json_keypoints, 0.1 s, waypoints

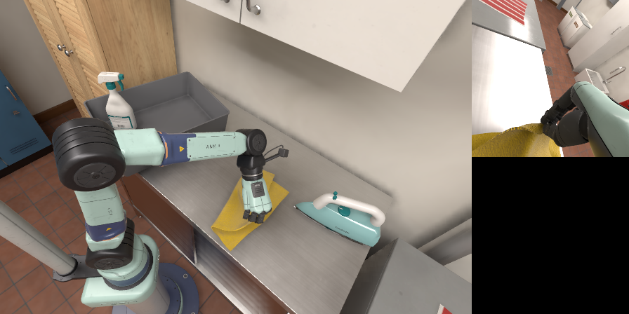R 447 49 118, 1 -3 -100, 20 -98 3, 0, tips 12 39 124, 21 50 125, 5 53 127, -13 47 122, -28 49 109. Camera 290 -301 807, 12 64 -76, 99 -9 8
{"arm": {"points": [445.6, 52.0, 237.5, 444.8, 58.5, 117.3, 448.9, 38.9, 117.9], "thumb": [11.6, 39.0, 124.1], "index": [21.2, 49.7, 125.4], "middle": [4.5, 52.7, 126.6], "ring": [-12.7, 47.3, 121.9], "little": [-27.7, 49.0, 108.8]}}

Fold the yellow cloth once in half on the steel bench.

{"arm": {"points": [468.0, 64.7, 286.2, 466.6, 71.4, 165.9, 470.5, 51.7, 166.5], "thumb": [18.7, 68.4, 110.0], "index": [19.6, 33.6, 117.9], "middle": [4.9, 41.7, 120.8], "little": [-27.7, 49.7, 109.2]}}
